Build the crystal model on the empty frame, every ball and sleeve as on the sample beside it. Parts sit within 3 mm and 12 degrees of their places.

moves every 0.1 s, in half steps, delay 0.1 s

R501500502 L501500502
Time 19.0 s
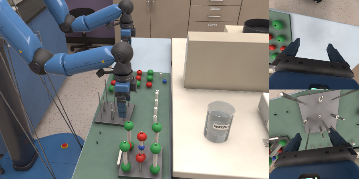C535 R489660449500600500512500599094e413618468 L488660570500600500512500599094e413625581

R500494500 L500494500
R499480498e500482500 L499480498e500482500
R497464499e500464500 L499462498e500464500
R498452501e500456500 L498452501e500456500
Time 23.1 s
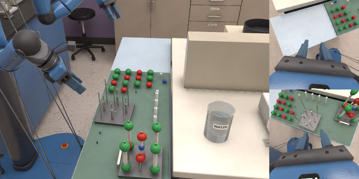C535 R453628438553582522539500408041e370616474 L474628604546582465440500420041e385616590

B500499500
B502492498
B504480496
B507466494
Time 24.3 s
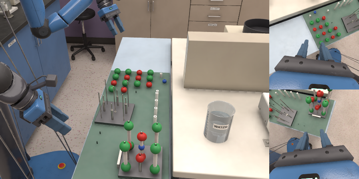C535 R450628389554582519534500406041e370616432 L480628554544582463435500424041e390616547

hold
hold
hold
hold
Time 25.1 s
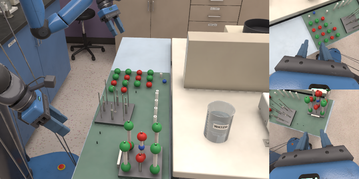C535 R450628389554582519534500406041e369616430 L480628553543582463435500424041e391616544

hold
E508502
E527506
E548511
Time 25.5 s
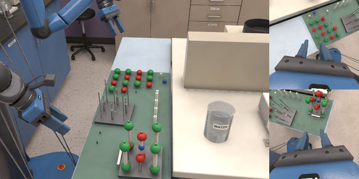C535 R450628390554582519534499406041e369616430 L480628554544582463435500424041e391616545

E556513
E544510
hold
hold
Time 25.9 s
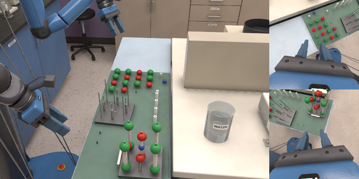C535 R450628389554582519534500406041e369616430 L480628554544582463435500424041e391616544

hold
hold
hold
hold
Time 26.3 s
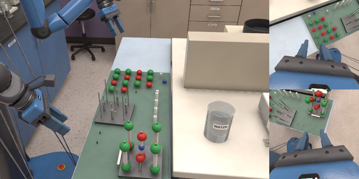C535 R450628389554582519534499406041e369616430 L480628554544582463435500424041e391616545

R500504514 L501508496500502500500
R500508533 L504518491498504498500
R498516559502496498500 L508526486495510497500
R497524584503494493500 L511534482495518495500
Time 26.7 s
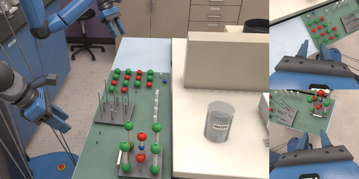C535 R450629394554582519534500406041e368617432 L481631552543581461433499426041e390616544

R497528598504490491500 L514540475492528491500
R500528602506486489500 L513546473488536488500
R502528603506484487500 L513548473486538488500
R505528605506484487500 L515548471484538491500
